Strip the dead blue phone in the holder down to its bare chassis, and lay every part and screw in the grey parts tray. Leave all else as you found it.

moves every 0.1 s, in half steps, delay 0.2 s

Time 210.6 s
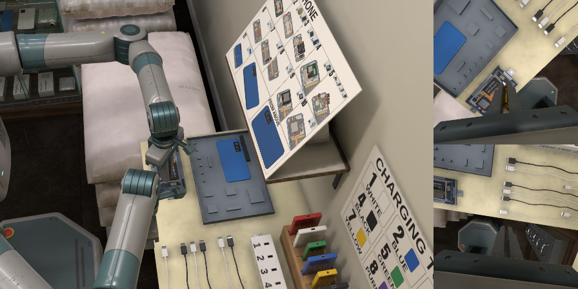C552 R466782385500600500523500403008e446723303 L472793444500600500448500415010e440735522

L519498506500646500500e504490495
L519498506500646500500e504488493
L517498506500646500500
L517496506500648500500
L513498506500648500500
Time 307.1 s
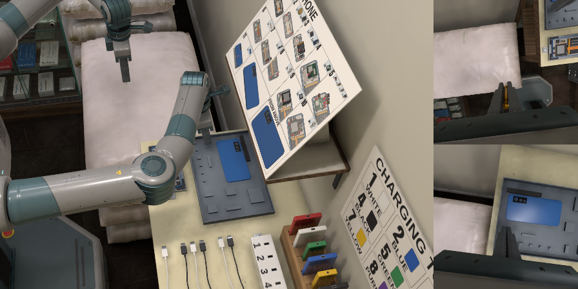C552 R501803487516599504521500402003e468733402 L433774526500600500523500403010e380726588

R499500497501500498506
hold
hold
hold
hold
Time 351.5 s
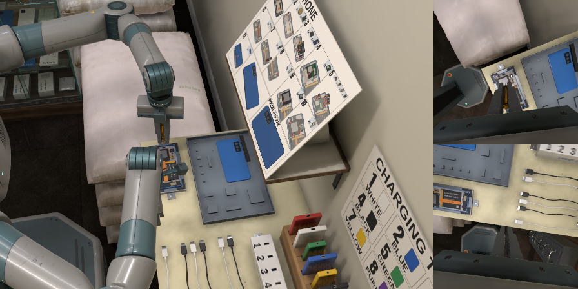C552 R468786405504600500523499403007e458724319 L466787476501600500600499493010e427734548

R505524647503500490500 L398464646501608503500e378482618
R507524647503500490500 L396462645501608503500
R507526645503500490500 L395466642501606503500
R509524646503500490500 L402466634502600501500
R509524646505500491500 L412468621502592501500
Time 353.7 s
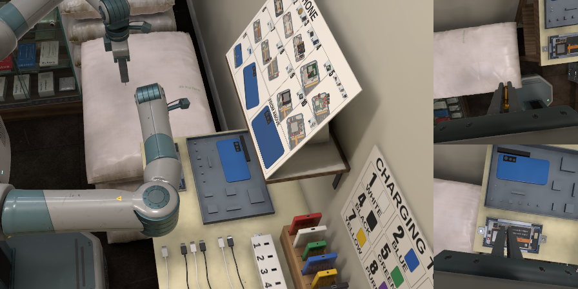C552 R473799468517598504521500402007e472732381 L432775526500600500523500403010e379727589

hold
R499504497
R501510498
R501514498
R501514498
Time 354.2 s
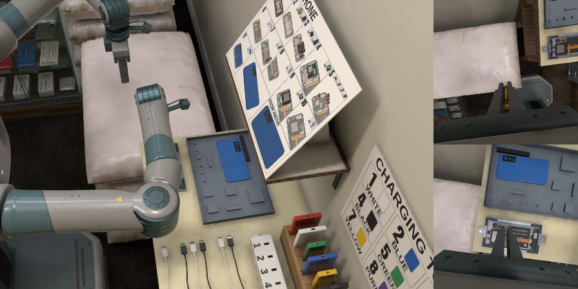C552 R473799468517598504521500402007e472732381 L432775525500600500523500403010e380727589

R499512497
hold
R499504497
hold
R499500497500500500503
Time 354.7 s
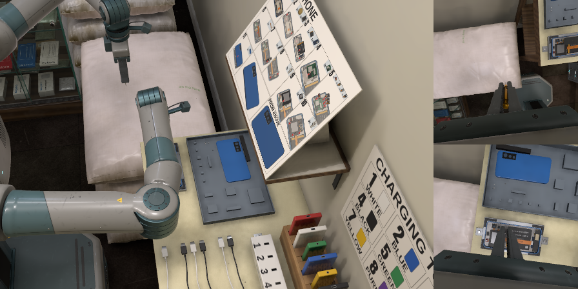C552 R473802468517598504521500402007e472734381 L432775525500600500523500403010e380727588

R498498499500500500503
R498498499500500500496
hold
hold
hold
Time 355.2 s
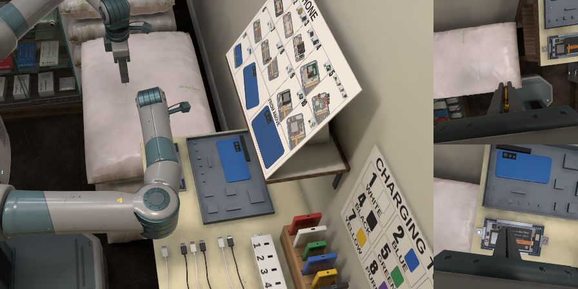C552 R473802468517598504521500402003e472734381 L432775525500600500523500403010e380727588

hold
hold
R496498499
hold
hold
hold
R498498499500500500506
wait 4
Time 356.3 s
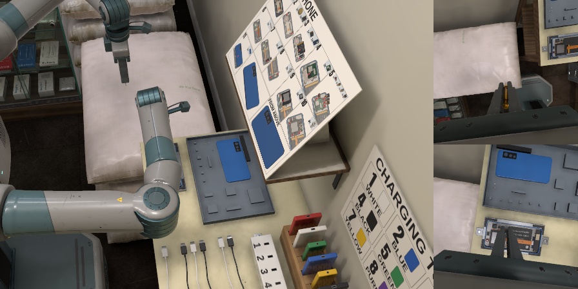C552 R473802468517598503521500402007e472734381 L432775525500600500523500403010e380727589

hold
R499500497500500500503
R499500497500500500503
R499500497500500500496
hold
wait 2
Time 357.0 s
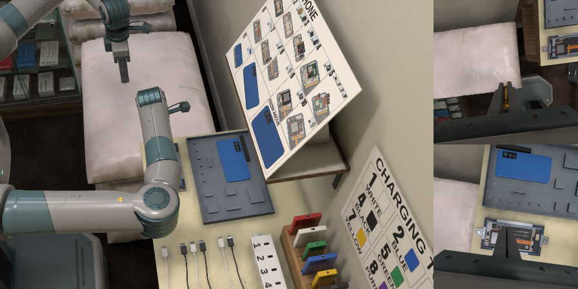C552 R473802468517599503521500402002e472734381 L432775525500600500523500403010e380727588

hold
R498496499
hold
R498494499
R496492499
R496492499
R496490499
R499490497
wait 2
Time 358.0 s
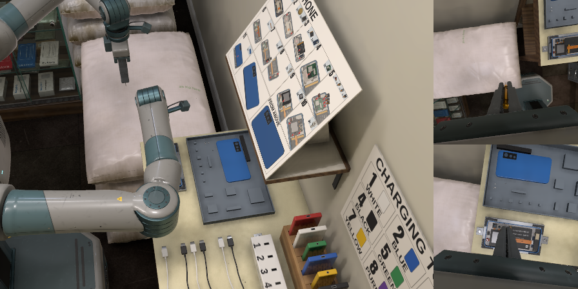C552 R473801468517599503521500402002e472733381 L432775525500600500523500403010e380727589

hold
hold
R499498497500500500507
hold
hold
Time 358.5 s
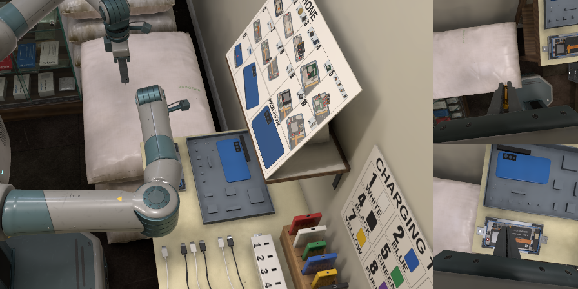C552 R473800468517599503521500402003e472733381 L432775525500600500523500403010e380727589

hold
R499500497
R499504497
R499506497
R499508497
R499506497
R499506497
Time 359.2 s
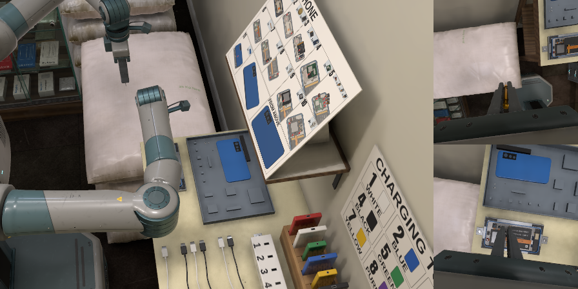C552 R473801468517599503521500402008e472733381 L432775525500600500523500403010e380727588

hold
R499502497
hold
R499500497501500498503
R499500497501500498503
R499500497500500500496
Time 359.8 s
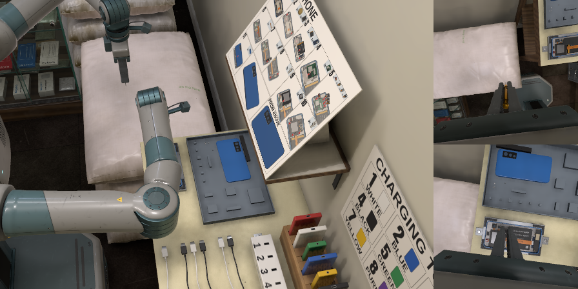C552 R473802468517599503521500402008e472734381 L432775525500600500523500403010e380727588

hold
hold
hold
hold
hold
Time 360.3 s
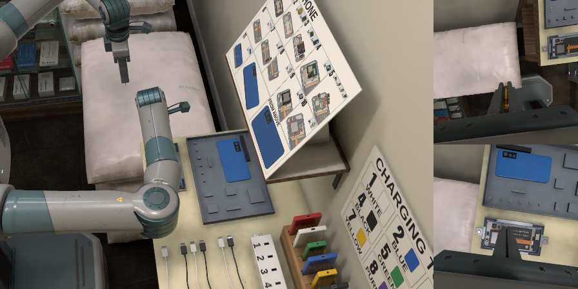C552 R473802468517599503521500402003e472734381 L432775525500600500523500403010e380727588

R499500497503500499506
hold
hold
R499500497500500500500
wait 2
R499500497500500500503
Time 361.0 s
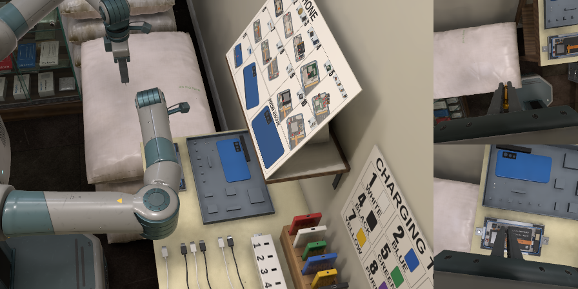C552 R473802468517598504521500402008e472734381 L432775525500600500523500403010e380727588

R499500497500500500503
R499500497500500500503
R499500497500500500496
hold
R498500499
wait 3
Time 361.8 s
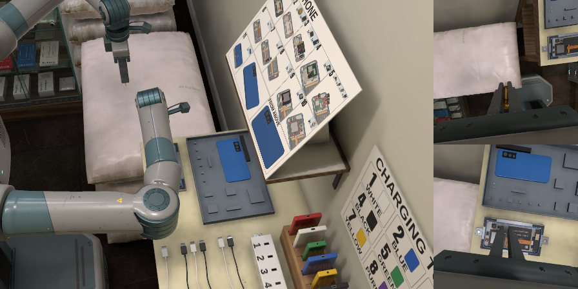C552 R473802468517598504521500402011e472734381 L432775525500600500523500403010e380727588

hold
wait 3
R499500497500500500506
hold
hold
hold
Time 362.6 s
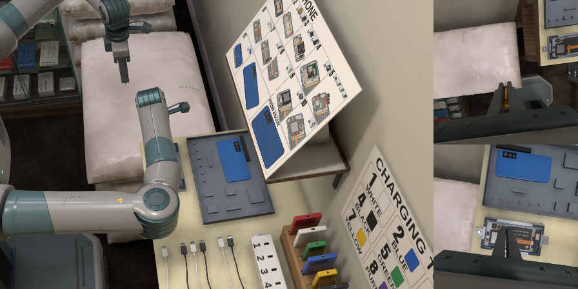C552 R473802468517598504521500402008e472734381 L432775525500600500523500403010e380727588

hold
hold
R499500497500500500503
R499500497500500500503
R499500497500500500503
R499500497500500500503
R499500497500500500496
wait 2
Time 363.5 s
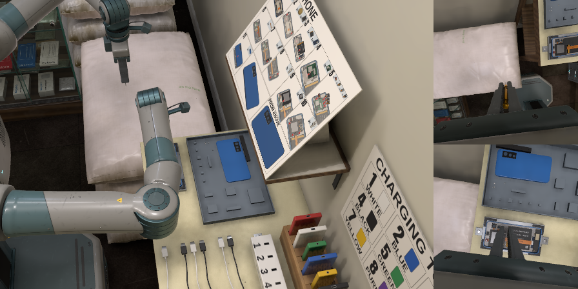C552 R473802468517599504521500402011e472734381 L432775525500600500523500403010e380727588

hold
hold
hold
R499500497501500498506
hold
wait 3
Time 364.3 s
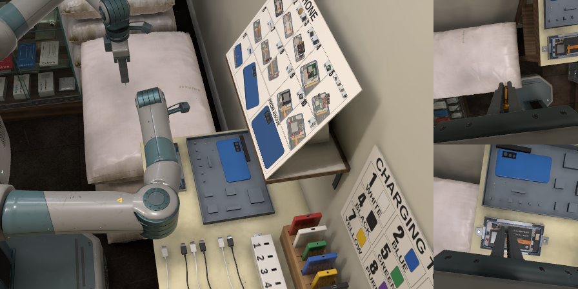C552 R473802468517598504522500402008e472734381 L432775525500600500523500403010e380727588

hold
R499500497500500500503
R499500497500500500503
R498500499500500500496
hold
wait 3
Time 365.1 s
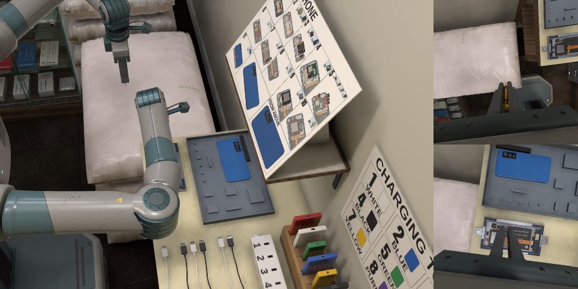C552 R473802468517598504522500402010e472734381 L432775525500600500523500403010e380727588

hold
hold
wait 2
R498498499502486501500
R498498499502470501500
R497496501500456500500
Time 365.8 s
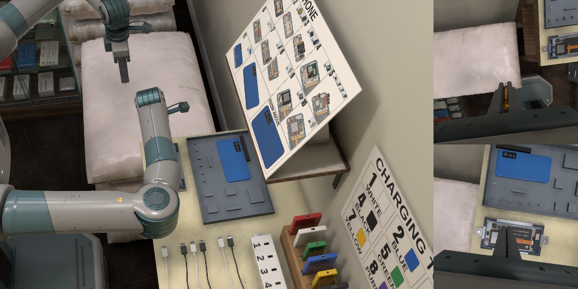C552 R473802468517598503522500402003e472734381 L432775525500600500523500403010e380727589

R499496502500450500500
R499496502500450500500
R497496501500450500500
R497496501500450500500
R496498501500448500500
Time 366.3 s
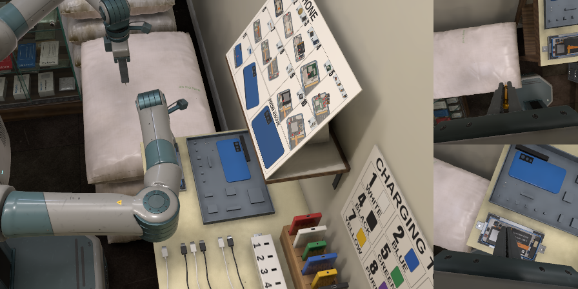C552 R473802468515598508546500411003e472733378 L432775525500600500523500403010e380727589

R496498501500448500500
R496498501500448500500
R495498503500450500500
R495498503500450500500
R496498501500450500500
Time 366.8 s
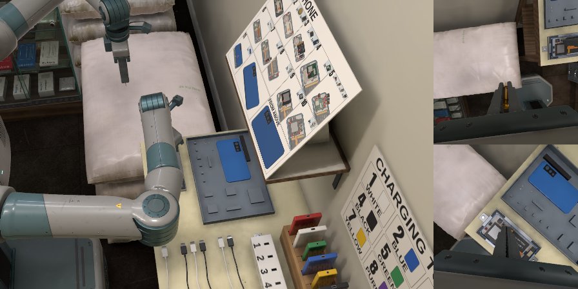C552 R472802469512599512574500432003e472733376 L432775525500600500523500403010e380727589

R496498501502452501500
R496496499502464501500
hold
R497494497
R499492497
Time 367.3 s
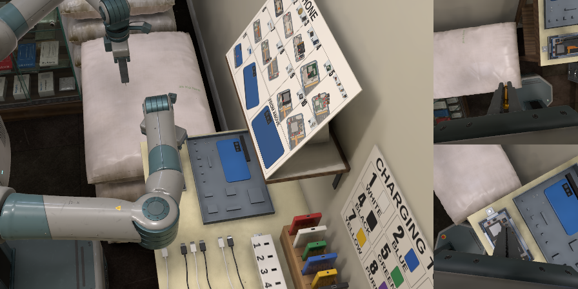C552 R472802470507599516591500460003e472732374 L432775525500600500523500403010e380727589

R499490497
R499490497
R499492497
hold
hold
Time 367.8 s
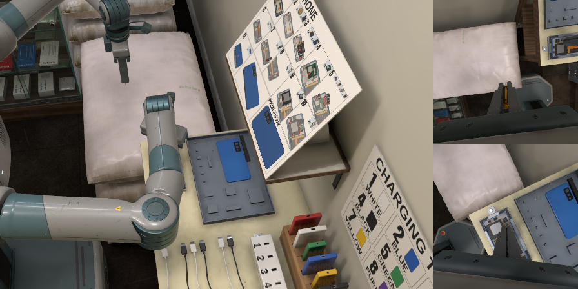C552 R472801469506598516593500463003e472732373 L432775525500600500523500403010e380727589

hold
R515490507500514500500
R532484519498528499500
R562484537497550501500
R586490551497566501500
R607492560497578501500
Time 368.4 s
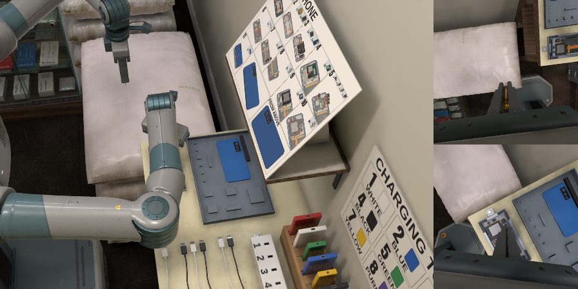C552 R474799470507599516591500458003e472731375 L432775525500600500523500403010e380727589

R616494563498582499500
R619494562501584498500
R612500557502584494500
R590512546502578494500
R562526531502566494500
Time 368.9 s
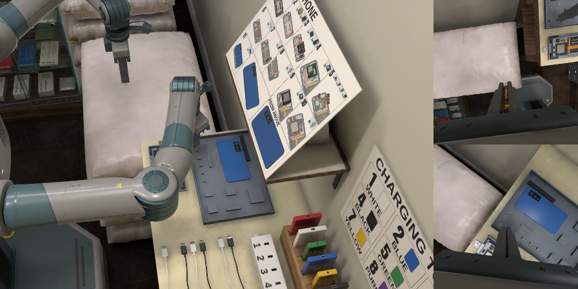C552 R493798482511599509560500420003e471730392 L432775525500600500523500403010e380727589

R535532516502546494500
R517530506
R506520500501512496500
R503512499
R500506500
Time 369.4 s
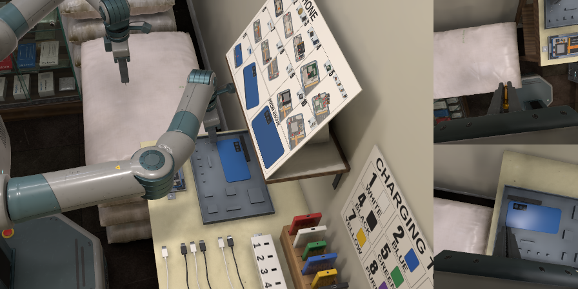C552 R506803488516599503523500403003e467732405 L432775525500600500523500403010e380727588

R498502499501500498506
hold
hold
hold
hold
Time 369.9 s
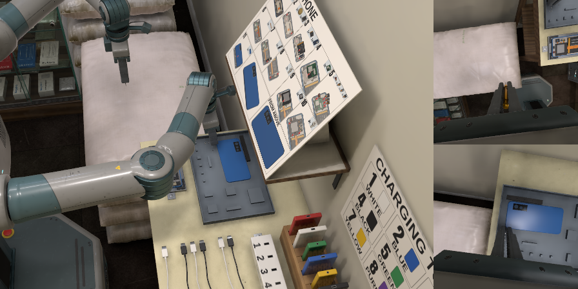C552 R506805488517598503521500402007e467733405 L432775525500600500523500403010e380727588

R499498497
R499498496
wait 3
R493482496499500502500
R486468491499500504540
R463454479498500506540
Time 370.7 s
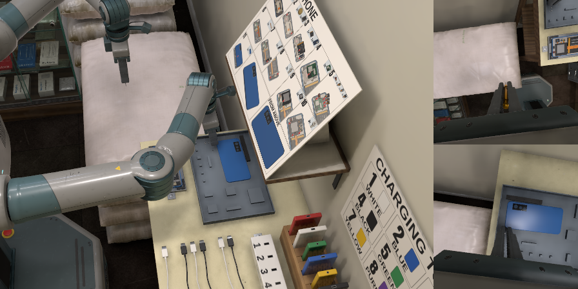C552 R507805488517598504521500402007e467733405 L432775525500600500523500403010e380727588

R437454467497500510536
R410466454496500513500
R392480444495500515500
R381492440495500515500
R378498441495500515500
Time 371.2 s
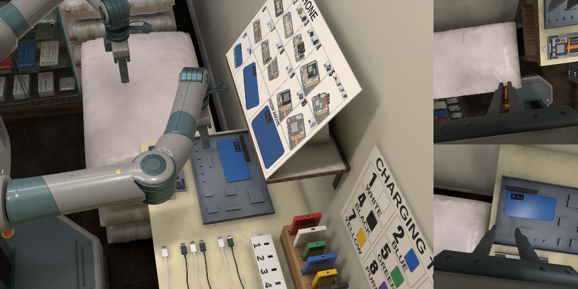C552 R497798483512599502521499402051e469729400 L432775525500600500523500403010e380727588

R385500446495500515500
R400502451496500513500
R426506463496500511500
R453512476497500510500
R475512488
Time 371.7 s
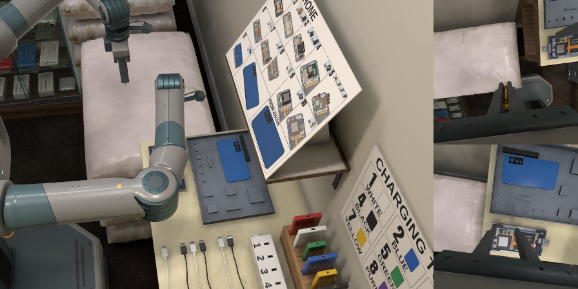C552 R475797473504600499521499402051e471729389 L432775525500600500523500403010e380727589

hold
hold
hold
hold
hold
R499504497
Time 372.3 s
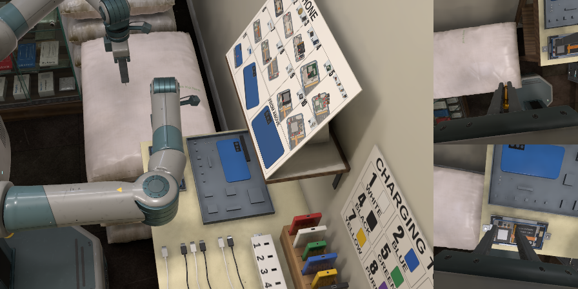C552 R471799471501600498521498402051e471731388 L432775525500600500523500403010e380727588

R499510497
R499514497
R499514497
R499510497
R499508497
hold
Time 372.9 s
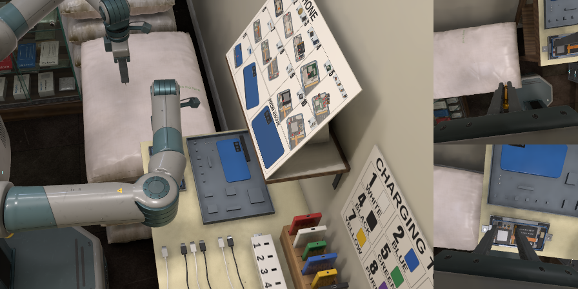C552 R471802471500600498521498402051e471732387 L432775525500600500523500403010e380727589

hold
R497498501
R497498503
R496498505
hold
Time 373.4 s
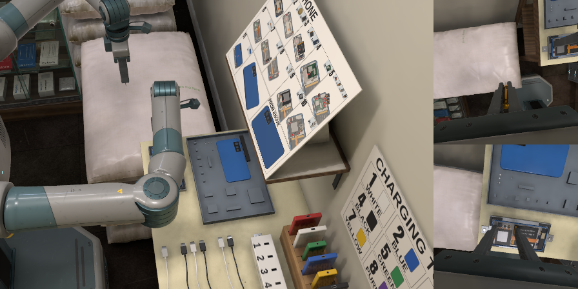C552 R471802472500600498521498402051e471733387 L432775525500600500523500403010e380727589

R498504499
R497508497
hold
hold
R497504497500500500491
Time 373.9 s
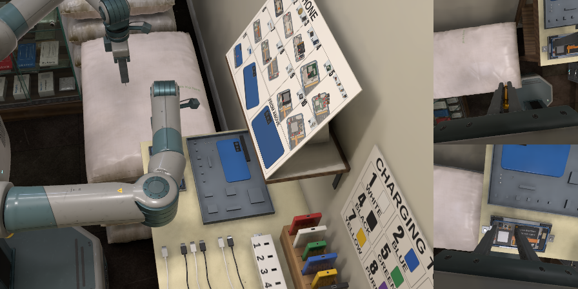C552 R471803472501600498521498402051e471733388 L432775525500600500523500403010e380727588

hold
R499506496
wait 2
R499502497
R499500497
R499498497
hold
R499496497
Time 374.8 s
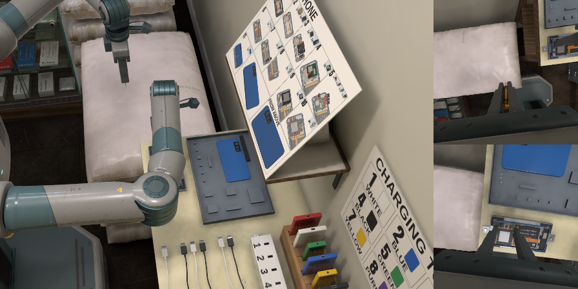C552 R471803472500600498521498402043e471733388 L432775525500600500523500403010e380727588

hold
R499494496
R499492496
R499488496
R499484497
R499484497
R498486499
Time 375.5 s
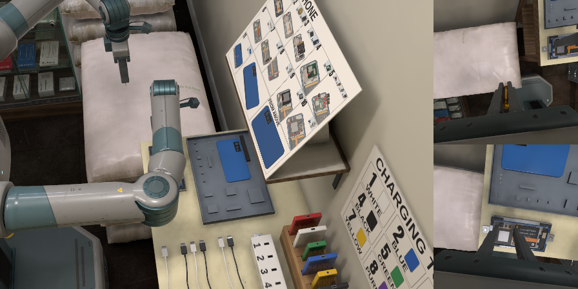C552 R471802472501600498521498402042e471733388 L432775525500600500523500403010e380727588

R498490499
hold
R499496497
hold
hold
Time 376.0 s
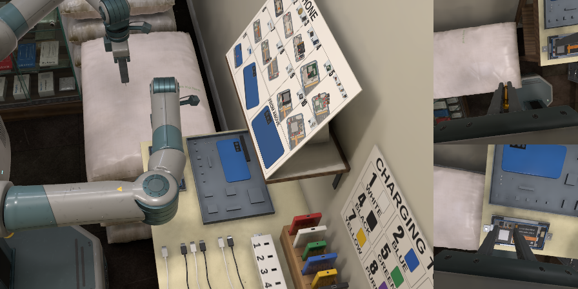C552 R471800472501600498521498402042e471732388 L432775525500600500523500403010e380727588

R500500494500500500510
R499504489
R499508489
R499508491
R499508496
R499508497
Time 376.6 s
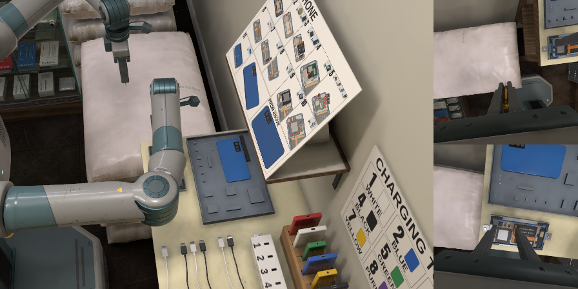C552 R471800471500600498521498402052e471732387 L432775525500600500523500403010e380727588

R499506497
R499504497
hold
hold
R497498501
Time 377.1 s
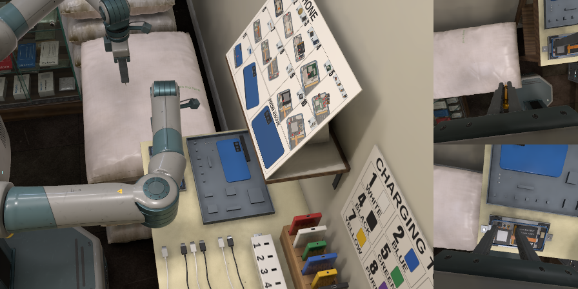C552 R471802471500600498521498402052e471733387 L432775525500600500523500403010e380727588

R497498503
R496498505
hold
R500502500
R500506500
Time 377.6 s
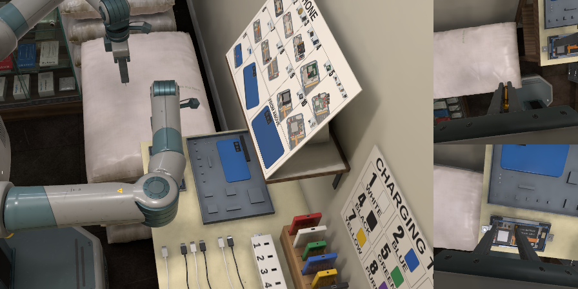C552 R471802472500600498521498402052e471733388 L432775525500600500523500403010e380727588

R499508497
hold
R499502497500500500490
hold
hold
